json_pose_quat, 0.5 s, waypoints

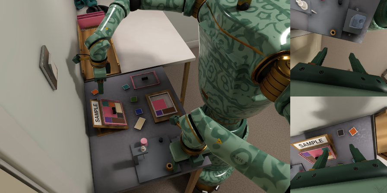R 602 -137 120, 17 -1 -99, -3 -100 0, 67. L 381 300 132, 0 0 -100, -100 1 0, 70. Base. Camera 547 514 746, -14 -64 -76, -96 27 -5
{"right": {"position": [0.602, -0.137, 0.120], "rotation": [0.002, 0.996, -0.015, 0.086], "gripper": 0.067}, "left": {"position": [0.381, 0.300, 0.132], "rotation": [0.002, -0.705, 0.709, 0.000], "gripper": 0.070}, "base": [0.000, 0.000, 0.000]}

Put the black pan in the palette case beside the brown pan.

{"right": {"position": [0.642, -0.155, 0.102], "rotation": [0.002, 0.995, -0.016, 0.103]}}
